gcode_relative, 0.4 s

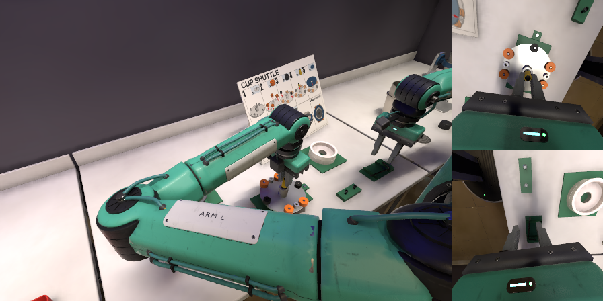R 360 -202 980, 0 0 -100, 98 17 0, 36. L 435 106 953, 3 -17 -98, -98 -17 0, 15. Base. Camera 78 487 1471, 68 -36 -64, -47 -88 0

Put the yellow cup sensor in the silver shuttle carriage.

T2 G91 G1 X-0.3 Y-0.6 Z-3.7 A0.0 B0.0 C0.0 S9.4
